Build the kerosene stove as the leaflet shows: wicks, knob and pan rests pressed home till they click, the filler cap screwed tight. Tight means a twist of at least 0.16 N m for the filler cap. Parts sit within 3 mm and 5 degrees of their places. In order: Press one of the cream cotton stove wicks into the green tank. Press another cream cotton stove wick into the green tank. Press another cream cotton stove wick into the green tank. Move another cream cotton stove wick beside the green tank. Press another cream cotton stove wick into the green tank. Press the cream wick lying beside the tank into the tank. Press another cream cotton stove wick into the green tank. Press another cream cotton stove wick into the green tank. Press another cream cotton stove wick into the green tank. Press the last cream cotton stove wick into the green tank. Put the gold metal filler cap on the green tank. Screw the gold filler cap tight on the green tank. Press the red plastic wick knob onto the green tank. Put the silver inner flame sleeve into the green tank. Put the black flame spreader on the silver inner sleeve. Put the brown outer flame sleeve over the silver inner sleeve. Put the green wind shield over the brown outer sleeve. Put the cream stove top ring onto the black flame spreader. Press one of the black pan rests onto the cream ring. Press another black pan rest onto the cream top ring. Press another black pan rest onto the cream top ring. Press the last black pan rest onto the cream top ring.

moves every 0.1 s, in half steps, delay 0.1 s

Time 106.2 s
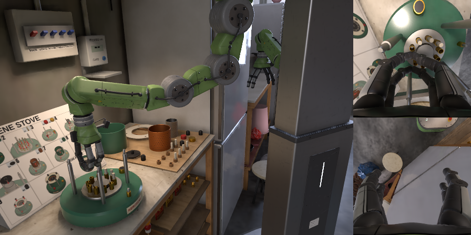C519 R620578608496600497409495458126t518426647i518574647m482574647r482426647e631542537 L427602434499600499573500432000t518504644i518496644m482495645r482505645e500547455

hold
hold
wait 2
Le498510499
hold
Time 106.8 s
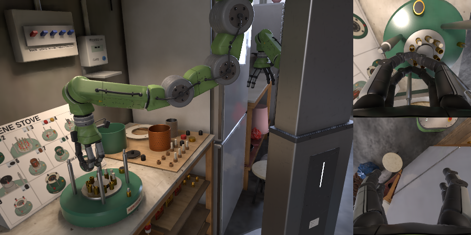C519 R620578608496600497409495458126t518426647i518574647m482574647r482426647e631542537 L427602434499600499573500432000t518504644i518496644m482495645r482505645e500547455

L503488499t500483490i500525484m500528482r500472482e498508499
L503470499t500493496i500513493m500515492r500485492
L505452499t500506501i500495501m500497500r500503500
L505432499t500512502i500488503m500489502r500511502
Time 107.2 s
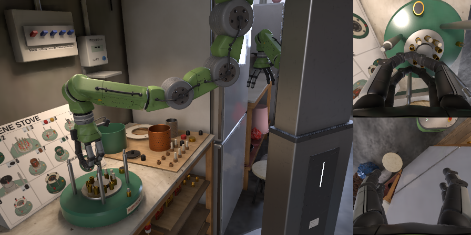C519 R620578608496600497409495458126t518426647i518574647m482574647r482426647e631542537 L427598434498600499573500432000t518505645i518496644m482495645r482505645e500547455

L518430508
L544438523500498500500m500492501r500508501
L568456539i500496500
L577474546501498498500
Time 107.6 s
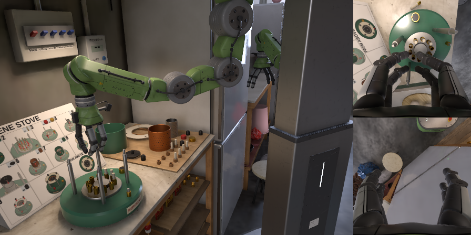C519 R620578608496600497409495458126t518426647i518574647m482574647r482426647e631542537 L433585437497600498574501433015t518516647i518485647m482485647r482516647e507544458

L579492552i500499500
L577510555502498497500
L575524559
L572528560501498498500
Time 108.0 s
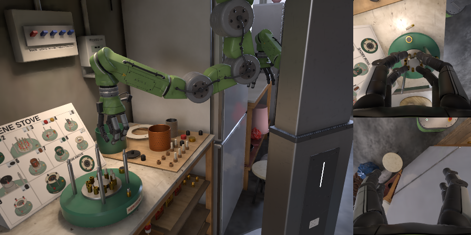C519 R620578608496600497409495458126t518426647i518574647m482574647r482426647e631542537 L450584449498600499575501434017t518516647i518483647m482484646r482516646e523548464

L572530560
L575530559501498498500
L576530560
L575530559
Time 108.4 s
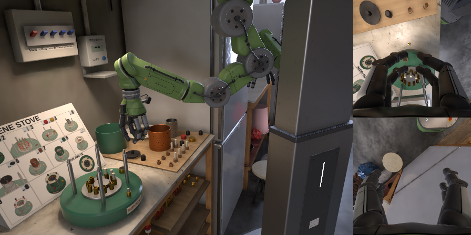C519 R620578608496600497409495458126t518426647i518574647m482574647r482426647e631542537 L465590462497600498576501435017t518516647i518483647m482484646r482516646e539554469

L573530558502498497500
L573532558
L572532560
L573530558e567512483
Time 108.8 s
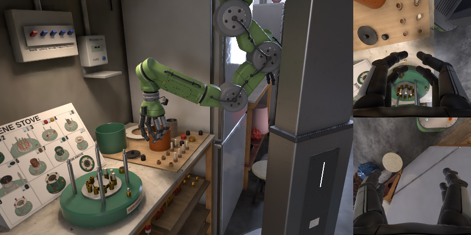C519 R620578608496600497409495458126t518426647i518574647m482574647r482426647e631542537 L480597475498600499576501435017t518516647i518483647m482484646r482516646e554559468

L565538551501498498500
L548560537
L527572522
L511572509
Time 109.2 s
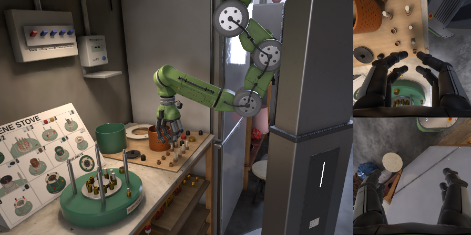C519 R621578608496600497409495458126t518426647i518574647m482574647r482426647e631542537 L492607484499600498577500436017t518516647i518483647m482484646r482517646e564564464

L503562499
L501544498
L501526498
hold
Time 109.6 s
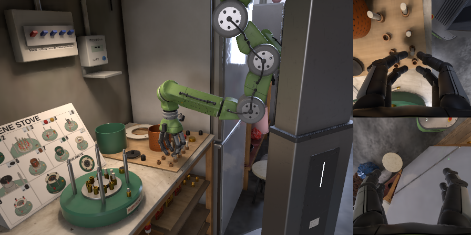C519 R620578608496600497409495458126t518426647i518574647m482574647r482426647e631542537 L493619485499600499577500436017t518516647i518483647m482484646r482517646e565567464

hold
hold
hold
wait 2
L499502497
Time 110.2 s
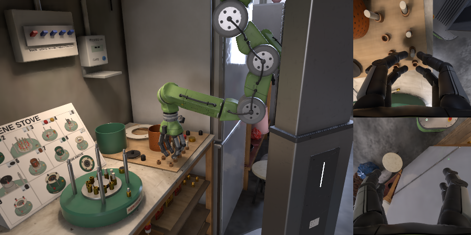C519 R620578608496600497409495458126t518426647i518574647m482574647r482426647e631542537 L493619485499600499577500436017t518516647i518483647m482484646r482517646e565567464

L499502495
hold
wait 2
L501502498
L501506498
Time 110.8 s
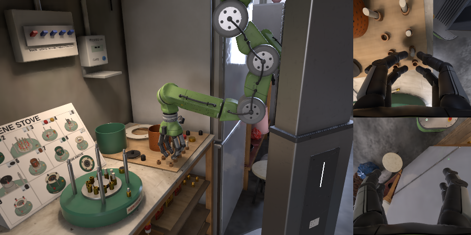C519 R620578608496600497409495458126t518426647i518574647m482574647r482426647e631542537 L492620485499600499577500436017t518516647i518483647m482484646r482517646e565567464

L501508498
L501506498
L501504498
hold
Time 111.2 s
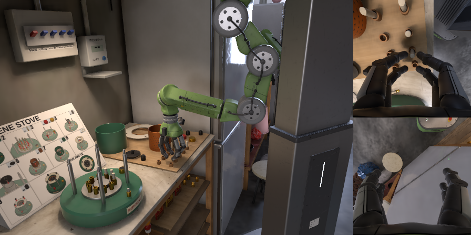C519 R620578608496600497409495458126t518426647i518574647m482574647r482426647e631542537 L493621485499600499577500436017t518516647i518483647m482484646r482517646e566567464

hold
hold
Lt500495500i500505500m500505500r500495500
hold
Lt500495500i500505500m500505500r500495500
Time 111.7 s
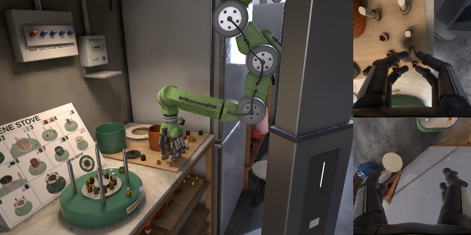C519 R620578608496600497409495458126t518426647i518574647m482574647r482426647e631542537 L493622485499600499577500436010t518513647i518487647m482487647r482513647e566567464

Lt500495500i500505500m500505500r500495500
Lt500499500i500501500m500505500r500495500
Lt500501500m500505500r500495500
Lm500505500r500495500
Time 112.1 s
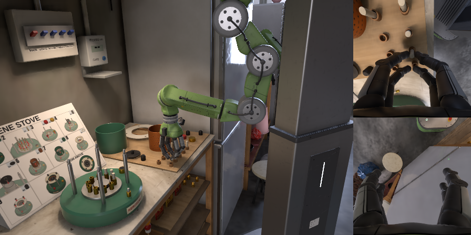C519 R620578608496600497409495458126t518426647i518574647m482574647r482426647e631542537 L493621485499600499577500436008t518512647i518488647m482492647r482508647e566567464

Lt500495498i500506497m500503498r500497498
Lt500491497i500511496m500507496r500493496
Lt500489496i500515494m500512494r500488494
Li500515494
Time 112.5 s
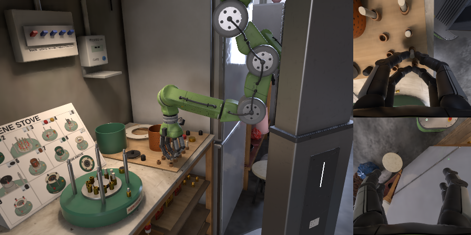C519 R620578608496600497409495458126t518426647i518574647m482574647r482426647e631542537 L493622485499600499577500436005t518510647i518489647m482494646r482506646e566567464

L501496498
L501490498
L499482497
L500474496
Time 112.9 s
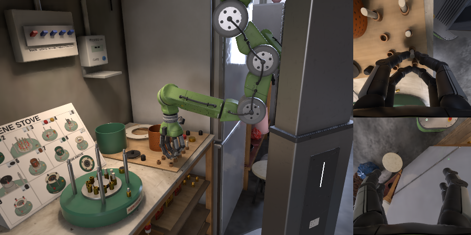C519 R620578608496600497409495458126t518426647i518574647m482574647r482426647e631542537 L492620485499600499577500436005t518510647i518489647m482494646r482506646e565567464

L502466497
L499460497
L490452490
L475444479
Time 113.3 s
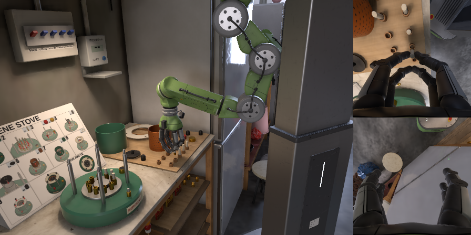C519 R620578608496600497409495458126t518426647i518574647m482574647r482426647e631542537 L492612484499600499577500436005t518510647i518489647m482494646r482506646e565566464

L462436469
L455434463500502500500
L445444455
L436460447498502499500
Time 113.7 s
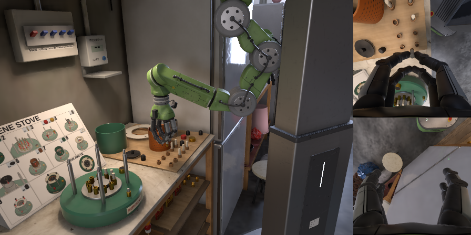C519 R620578608496600497409495458126t518426647i518574647m482574647r482426647e631542537 L482598476499600499576501435005t518510647i518489647m482494646r482506646e554560468

L430472441
L426478439499502502500
L426480437499502502500
L427482438499502502500
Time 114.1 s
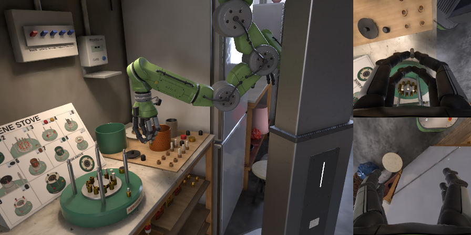C519 R620578608496600497409495458126t518426647i518574647m482574647r482426647e631542537 L466593464499600499575500434005t518510647i518489647m482494646r482506646e538555468

L427482438499502502500
L427482438499502502500
L427482438499502502500
L426482439
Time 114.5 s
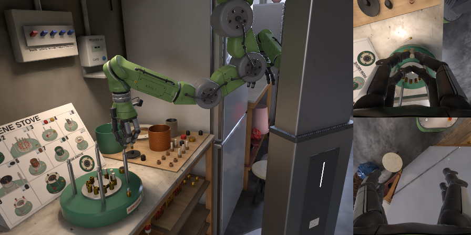C519 R620578608496600497409495458126t518426647i518574647m482574647r482426647e631542537 L451589450500600500574500433005t518510647i518489647m482494646r482506646e521551464

Re500502500 L425486441499502502500e432458475
L424494443e433458473
L426506448498502503500
L430526453
